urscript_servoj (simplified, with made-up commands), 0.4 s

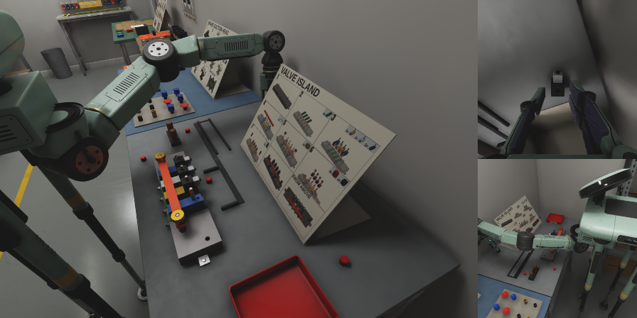R joints -42 110 106 56 52 92 -72, 841 118 56, -9 -19 -98, 88 -48 1, 42. Torso joints 617. Base. Camera 426 -584 517, 27 72 -64, 91 -40 -6
servoj([-0.7300, 1.9223, 1.8543, 0.9762, 0.9152, 1.5990, -1.2648])
rq_move(167)
set_torso([0.617])
set_base([0.000, 0.000, 0.0000])

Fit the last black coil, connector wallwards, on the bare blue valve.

servoj([-0.7422, 1.9153, 1.8566, 1.0152, 0.9242, 1.5650, -1.2797])
